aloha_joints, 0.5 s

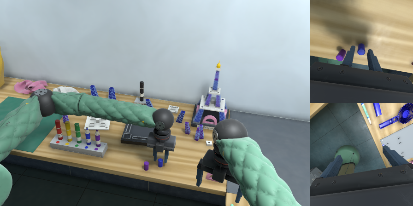R joints -3 115 19 125 -61 88 -141, 537 -442 1049, 0 0 -100, 0 -100 0, 110. L joints 93 15 -90 92 -88 90 -87, 759 -138 841, 0 0 -100, 28 -96 0, 34. Torso joints 475. Base. Camera -110 -560 1767, 74 39 -55, 48 -87 3
[1.618, 0.256, -1.573, 1.598, -1.530, 1.575, -1.520, 0.31, -0.053, 2.012, 0.335, 2.173, -1.062, 1.528, -2.462, 1.00, 0.475, 0.000, 0.000, 0.000]

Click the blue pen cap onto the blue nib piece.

[1.612, 0.255, -1.600, 1.599, -1.537, 1.546, -1.520, 0.31, -0.051, 2.013, 0.336, 2.172, -1.059, 1.531, -2.463, 1.00, 0.473, 0.000, 0.000, 0.000]
